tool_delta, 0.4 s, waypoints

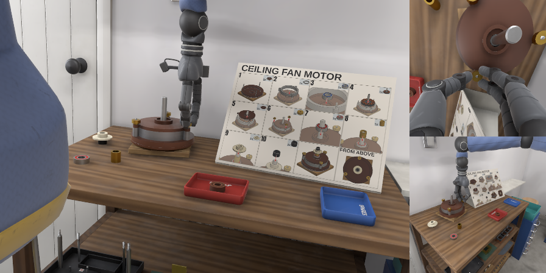R -31 246 1079, 0 100 0, 14 0 99, 12, tips 0 -23 176, 15 11 178, -15 11 178. Base. Camera 350, 2 26 96, 100 -7 0

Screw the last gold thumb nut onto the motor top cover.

R499499500500499483511t500494500i500509500m500509500 B500501500
